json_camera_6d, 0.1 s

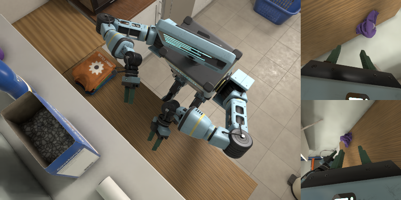R -109 5 1019, -12 99 8, -52 -13 84, 44. L 10 211 994, -39 84 37, 32 50 -80, 59. Base. Camera 2134, 2 -39 -92
{"right": {"position": [-0.109, 0.005, 1.019], "rotation": [-0.844, -0.055, -0.534, -0.524, -0.130, 0.842], "gripper": 0.044}, "left": {"position": [0.010, 0.211, 0.994], "rotation": [0.861, 0.200, 0.467, 0.319, 0.502, -0.804], "gripper": 0.059}, "base": [0.000, 0.000, 0.000]}

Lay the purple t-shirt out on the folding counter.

{"right": {"position": [-0.097, 0.008, 1.001], "rotation": [-0.763, -0.025, -0.645, -0.642, -0.079, 0.763], "gripper": 0.049}, "left": {"position": [0.007, 0.244, 0.980], "rotation": [0.823, 0.126, 0.554, 0.419, 0.524, -0.741], "gripper": 0.059}, "base": [0.000, 0.000, 0.000]}
